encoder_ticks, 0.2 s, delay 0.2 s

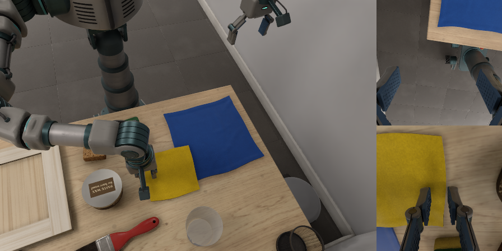R joints 82 24 -86 85 -98 84 -106, 536 -60 30, 2 9 -100, -22 -97 -9, 23. L joints -11 124 29 119 125 -84 40, 361 327 268, 0 0 -100, 0 -100 0, 96. Torso joints 382. Base. Camera 806 -123 741, -44 30 -85, 45 89 8
2982,2320,1070,3019,937,3007,840,23,1919,3457,2375,3403,3467,1087,2502,96,382,0,0,2048

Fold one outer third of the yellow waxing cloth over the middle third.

2972,2322,1064,3021,929,2997,840,23,1919,3457,2375,3403,3467,1087,2502,96,382,0,0,2048
